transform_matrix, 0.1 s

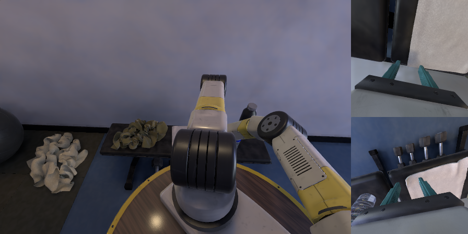R 473 374 488, 15 24 -96, -70 71 7, 59. L 628 531 488, 11 19 -98, -71 70 6, 60. Camera -81 63 1404, 47 52 -71, 74 -67 0
right matrix: -0.695 -0.704 0.146 0.473 -0.665 0.707 0.242 0.374 -0.273 0.071 -0.959 0.488; gripper: 0.059
left matrix: -0.698 -0.708 0.107 0.628 -0.684 0.704 0.193 0.531 -0.212 0.062 -0.975 0.488; gripper: 0.060

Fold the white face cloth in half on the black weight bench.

right matrix: -0.695 -0.703 0.146 0.473 -0.664 0.707 0.242 0.376 -0.274 0.071 -0.959 0.488
left matrix: -0.698 -0.708 0.107 0.627 -0.684 0.704 0.193 0.532 -0.212 0.062 -0.975 0.487
